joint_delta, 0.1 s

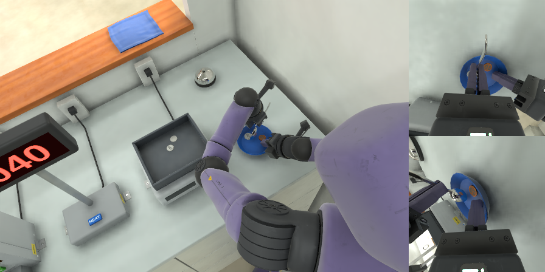R joints 74 -15 -116 55 -133 22 130, 386 218 20, 38 61 -70, -25 -66 -71, 0. L joints 43 42 -31 81 55 -84 -15, 438 252 56, 26 -13 -96, -52 -86 -2, 2. Torso joints 405. Camera -67 166 827, 46 27 -85, 27 -95 -15

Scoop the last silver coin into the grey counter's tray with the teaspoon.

R498499498497503499498500 L502499500493500503495498
